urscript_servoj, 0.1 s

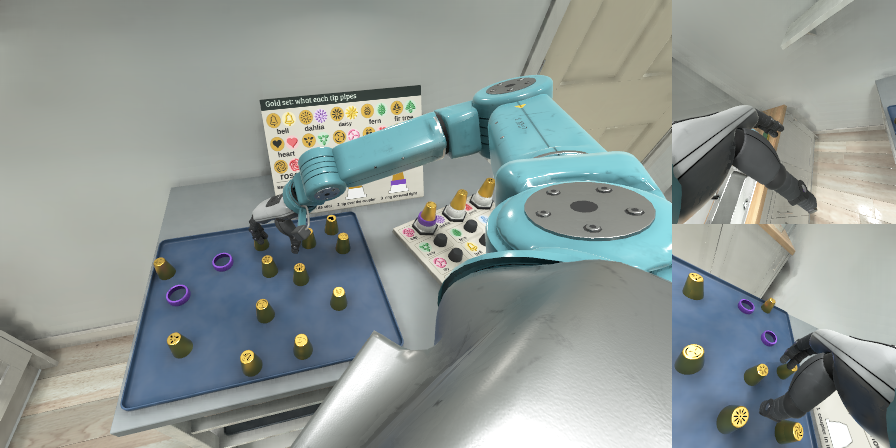R joints 74 74 -93 117 48 -42 44, 456 -314 918, -1 0 -100, 96 27 -1, 64, tips 15 7 124, 21 86 125, 4 86 125. L joints 124 26 -54 64 68 -115 31, 520 226 1426, 0 0 -100, -100 0 0, 96, tips 15 12 123, 21 -106 124, 4 -106 125. Torso joints 347. Base. Head -52 46. Camera 104 -63 1405, 43 -55 -72, -79 -62 0
servoj([1.2967, 1.2950, -1.6175, 2.0360, 0.8372, -0.7395, 0.7694]) # right
rq_move(84) # right
set_thumb([0.015, 0.007, 0.124]) # right
set_index([0.021, 0.086, 0.125]) # right
set_middle([0.004, 0.086, 0.125]) # right
servoj([2.1639, 0.4514, -0.9443, 1.1257, 1.1793, -2.0058, 0.5433]) # left
rq_move(0) # left
set_thumb([0.015, 0.012, 0.123]) # left
set_index([0.021, -0.106, 0.124]) # left
set_middle([0.004, -0.106, 0.125]) # left
set_torso([0.347])
set_base([0.000, 0.000, 0.0000])
set_head([-0.9074, 0.8032])

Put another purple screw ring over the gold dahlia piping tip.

servoj([1.3136, 1.1488, -1.6147, 1.9310, 0.9189, -0.7173, 0.6291]) # right
set_index([0.021, 0.087, 0.126]) # right
set_middle([0.004, 0.087, 0.125]) # right
